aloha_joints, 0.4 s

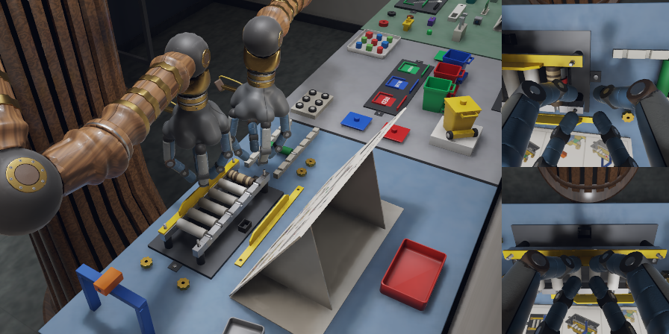R joints 35 59 -117 131 49 -92 57, 354 -15 120, 0 0 -100, 71 71 0, 22, tips 0 -21 179, 21 0 178, 0 21 178, -21 0 178. L joints 65 57 -122 131 47 -86 30, 404 134 99, 0 -10 -99, -72 69 -7, 36, tips 0 28 179, 28 0 179, 0 -28 179, -28 0 179. Torso joints 484. Base. Camera 917 -655 827, -43 64 -63, 84 54 -3
[1.138, 0.986, -2.121, 2.287, 0.816, -1.505, 0.531, 0.19, 0.000, 0.028, 0.179, 0.028, 0.000, 0.179, 0.000, -0.028, 0.179, -0.028, 0.000, 0.179, 0.619, 1.026, -2.043, 2.281, 0.862, -1.613, 0.991, 0.11, 0.000, -0.021, 0.179, 0.021, 0.000, 0.178, 0.000, 0.021, 0.178, -0.021, 0.000, 0.178, 0.484, 0.000, 0.000, 0.000]

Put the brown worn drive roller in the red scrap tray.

[1.138, 0.986, -2.121, 2.287, 0.816, -1.505, 0.531, 0.18, 0.000, 0.027, 0.179, 0.028, 0.000, 0.179, 0.000, -0.028, 0.179, -0.028, 0.000, 0.179, 0.628, 1.008, -2.090, 2.234, 0.821, -1.568, 0.963, 0.08, 0.000, -0.017, 0.179, 0.017, 0.000, 0.179, 0.000, 0.017, 0.179, -0.017, 0.000, 0.179, 0.484, 0.000, 0.000, 0.000]
